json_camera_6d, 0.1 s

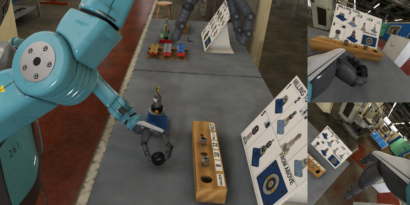R 100 -121 570, -3 88 47, 100 2 3, 96, tips 15 -12 123, 21 106 124, 4 106 125. L 14 178 1040, 15 88 -46, -98 7 -18, 36, tips 15 -20 124, 21 -72 125, 4 -71 125. Base. Camera 691, 3 -88 -48
{"right": {"position": [0.100, -0.121, 0.570], "rotation": [-0.017, -0.475, 0.880, 0.999, 0.019, 0.030], "gripper": 0.096, "thumb": [0.015, -0.012, 0.123], "index": [0.021, 0.106, 0.124], "middle": [0.004, 0.106, 0.125]}, "left": {"position": [0.014, 0.178, 1.040], "rotation": [0.130, -0.478, -0.869, -0.981, 0.066, -0.184], "gripper": 0.036, "thumb": [0.015, -0.020, 0.124], "index": [0.021, -0.072, 0.125], "middle": [0.004, -0.071, 0.125]}, "base": [0.000, 0.000, 0.000]}

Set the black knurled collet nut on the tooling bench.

{"right": {"position": [0.100, -0.121, 0.570], "rotation": [-0.017, -0.475, 0.880, 0.999, 0.019, 0.030], "gripper": 0.096, "thumb": [0.015, -0.012, 0.123], "index": [0.021, 0.106, 0.124], "middle": [0.004, 0.106, 0.125]}, "left": {"position": [0.014, 0.181, 1.041], "rotation": [0.126, -0.484, -0.866, -0.981, 0.069, -0.182], "gripper": 0.021, "thumb": [0.017, -0.038, 0.120], "index": [0.021, -0.060, 0.122], "middle": [0.004, -0.065, 0.123]}, "base": [0.000, 0.000, 0.000]}
